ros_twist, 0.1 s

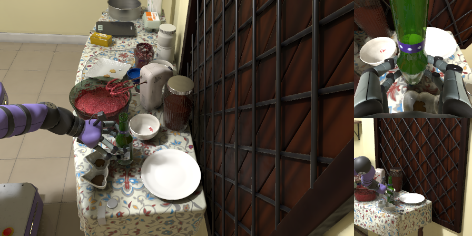R 582 -94 79, 82 3 -57, 4 -100 0, 51, tips 18 -35 147, 18 32 147, -18 33 147, -18 -34 147. Camera 609 -669 769, 17 70 -69, 99 -13 11

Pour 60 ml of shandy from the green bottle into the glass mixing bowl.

twist: {linear: {x: 0.000, y: 0.000, z: 0.000}, angular: {x: 0.00, y: 0.00, z: 0.00}}
gripper: {position: 0.035}
thumb: {thumb_x: 0.000, thumb_y: 0.019, thumb_z: 0.000}
index: {index_x: 0.000, index_y: 0.049, index_z: 0.001}
middle: {middle_x: 0.000, middle_y: 0.005, middle_z: -0.009}
ring: {ring_x: 0.000, ring_y: 0.000, ring_z: -0.017}
